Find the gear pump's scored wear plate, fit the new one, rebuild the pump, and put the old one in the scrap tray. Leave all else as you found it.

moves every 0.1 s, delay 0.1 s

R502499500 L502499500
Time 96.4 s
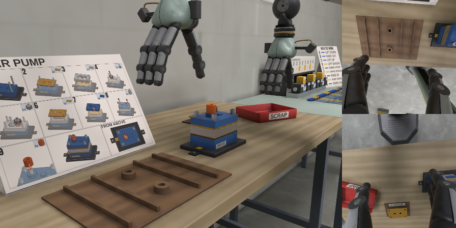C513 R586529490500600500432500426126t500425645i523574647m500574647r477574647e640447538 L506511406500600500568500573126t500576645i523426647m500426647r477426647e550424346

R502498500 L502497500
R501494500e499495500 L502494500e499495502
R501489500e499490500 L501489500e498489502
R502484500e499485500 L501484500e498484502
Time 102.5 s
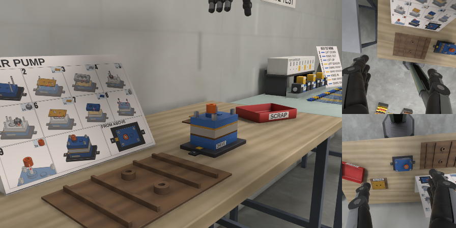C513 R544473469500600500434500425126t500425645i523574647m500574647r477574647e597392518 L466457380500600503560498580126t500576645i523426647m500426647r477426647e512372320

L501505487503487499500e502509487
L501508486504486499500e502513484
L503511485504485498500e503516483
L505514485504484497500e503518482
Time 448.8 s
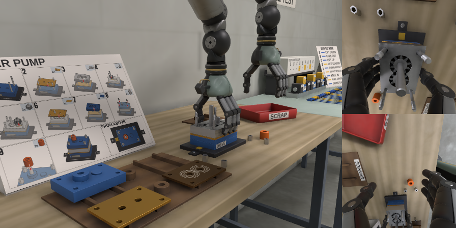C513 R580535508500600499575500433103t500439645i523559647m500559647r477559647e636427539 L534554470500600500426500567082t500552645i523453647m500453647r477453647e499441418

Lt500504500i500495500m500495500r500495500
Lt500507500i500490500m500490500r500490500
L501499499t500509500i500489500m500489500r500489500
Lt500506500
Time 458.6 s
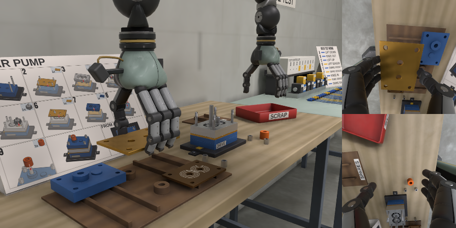C513 R579534508500600499575500433103t500439645i523559647m500559647r477559647e636427539 L491534386500600500426500568078t500549645i523453647m500453646r477453646e491428320

L523490543
L524497545
L525501546500500500500
L525501546
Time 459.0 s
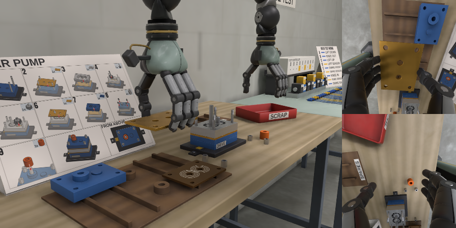C513 R579534508500600499575500433103t500439645i523559647m500559647r477559647e636427539 L501532406500600499426500568078t500549645i523453647m500453646r477453646e482429342

L526498546
L525495547e495501560
L524496547e499501559
L523497547e503502556
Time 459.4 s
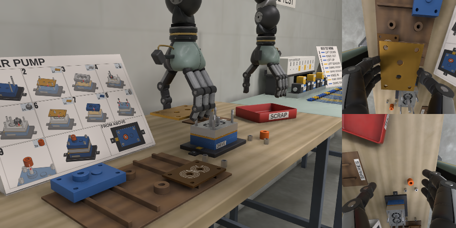C513 R579534508500600499575500433103t500439645i523559647m500559647r477559647e636427539 L511532427500600499426500568078t500549645i523453647m500453646r477453646e479431368

L525499547e507497558
L525499544e511493556
L525497544e515496553
L524495544e517499548
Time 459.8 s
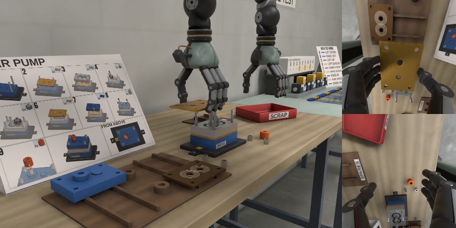C513 R579535508500600499575500433103t500439645i523559647m500559647r477559647e636427539 L522532448500600499426500568078t500549645i523453647m500453646r477453646e484430393

L522496542e519500544
L521498539501500500500
L517499530
L514500522
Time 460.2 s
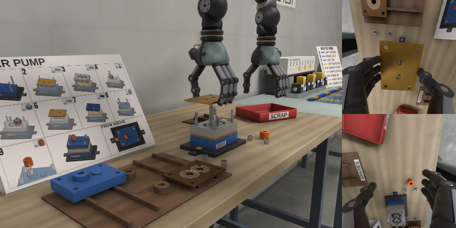C513 R579535509500600499575500433103t500439645i523559647m500559647r477559647e637427539 L531532465500600499426500568078t500549645i523453647m500453646r477453646e492431410

L509501514
L506503508
L503504503
L502504500
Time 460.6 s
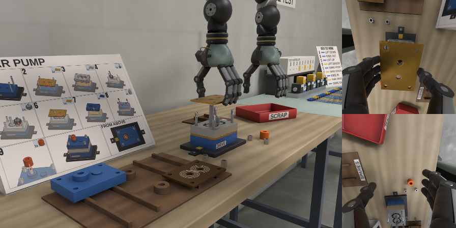C513 R579535508500600499575500433103t500439645i523559647m500559647r477559647e637427539 L534534470500600500426500568078t500549645i523453647m500453646r477453646e496432414

L501502499
L500500499
hold
hold
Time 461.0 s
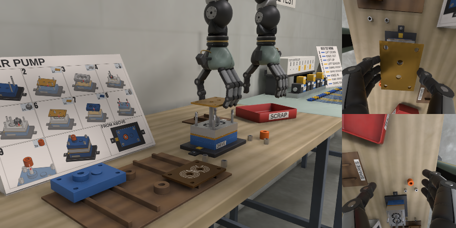C513 R579535508500600499575500433103t500439645i523559647m500559647r477559647e637427539 L534535470500600500426500568078t500549645i523453647m500453646r477453646e496433415

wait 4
L500498498
L499498497
hold
hold
hold
L501499499500499500500
L501500500
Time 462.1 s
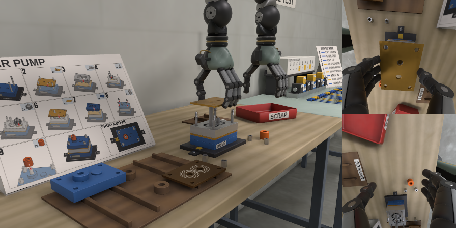C513 R579535508500600499575500433103t500439645i523559647m500559647r477559647e637427539 L534535470500600500426500567078t500549645i523453647m500453646r477453646e496433414

L501501500
L501502499
L500502498
L500501498
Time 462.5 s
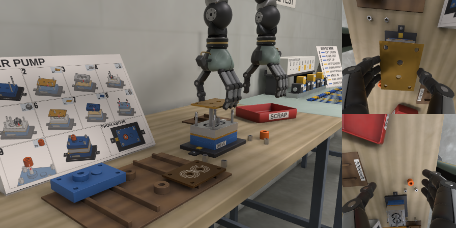C513 R579535508500600499575500433103t500439645i523559647m500559647r477559647e637427539 L534536470500600500426500567078t500549645i523453647m500453646r477453646e496434415

hold
hold
hold
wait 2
L501503499
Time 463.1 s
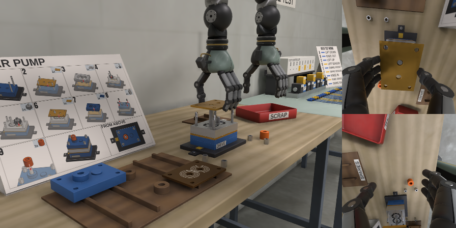C513 R579535508500600499575500433103t500439645i523559647m500559647r477559647e637427539 L534537470500600500426500567078t500549645i523453647m500453646r477453646e496434415

L501507498
L501508498
L501506498
L501503498
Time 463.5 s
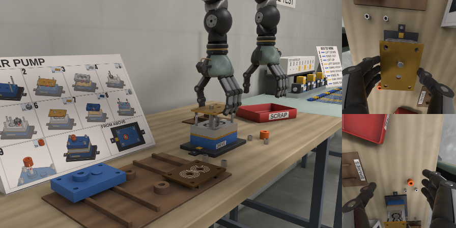C513 R579535508500600499575500433103t500439645i523559647m500559647r477559647e637427539 L534540470500600500426500567078t500549645i523453647m500453646r477453646e497436415

L500501498
L500500498
L501500497
L501499498
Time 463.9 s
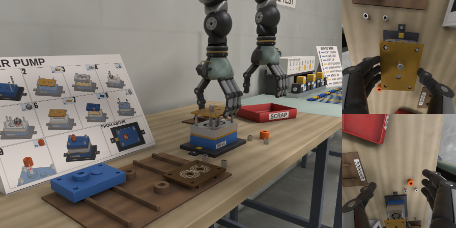C513 R579535508500600499575500433103t500439645i523559647m500559647r477559647e637427539 L534542470500600500426500567078t500549645i523454647m500454646r477454646e497438415

hold
hold
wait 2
L500506498
L500513498
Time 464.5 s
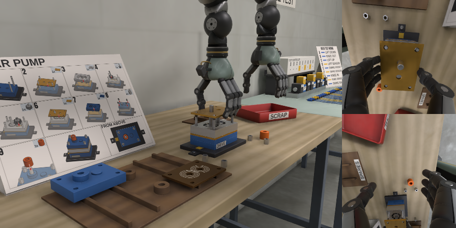C513 R579535508500600499575500433103t500439645i523559647m500559647r477559647e637427539 L534543470500600500426500567078t500549645i523454647m500454646r477454646e497438415

L500515498
L500512498500500501500
L500508498
L500505499500500500500
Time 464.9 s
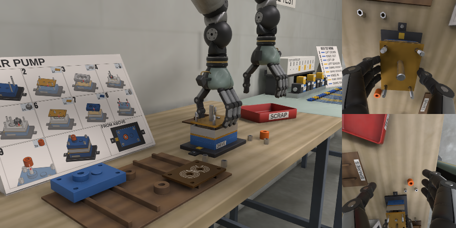C513 R579535508500600499575500433103t500439645i523559647m500559647r477559647e637427539 L534549470499600499426500567078t500549645i523454647m500454646r477454646e498442416

L500503499
hold
hold
hold
hold
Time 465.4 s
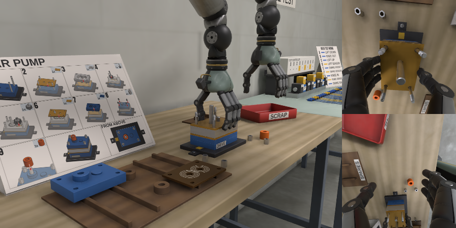C513 R579535508500600499575500433103t500439645i523559647m500559647r477559647e637427539 L534550470499600499426500567078t500549645i523454646m500454646r477454646e499443416

L500500498t500483499i500509500m500509500r500509500
Lt500499500i500501500m500501500r500501500
L500500498t500501500i500499500m500499500r500499500
hold
Lt500499500i500499500m500499500r500499500
Lt500501500i500499500m500499500r500499500
Lt500504500i500495500m500495500r500495500
Lt500508500i500492500m500492500r500492500
Lt500510500i500490500m500490500r500490500
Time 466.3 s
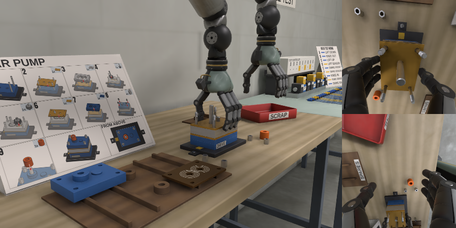C513 R579535508500600499575500433103t500439645i523559647m500559647r477559647e637427539 L534551470499600499426500567087t500554645i523449647m500449646r477449646e499443416

Lt500507500
Lt500503500
hold
hold
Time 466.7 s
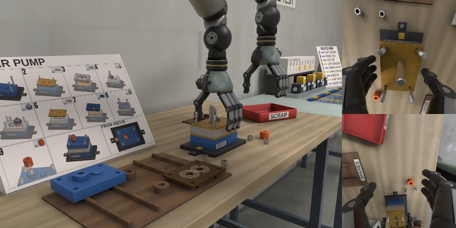C513 R579535508500600499575500433103t500439645i523559647m500559647r477559647e637427539 L534551470499600499426500567102t500561645i523441647m500441646r477441646e499443416

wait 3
L501495499
L500488499
L499479499
L499471499
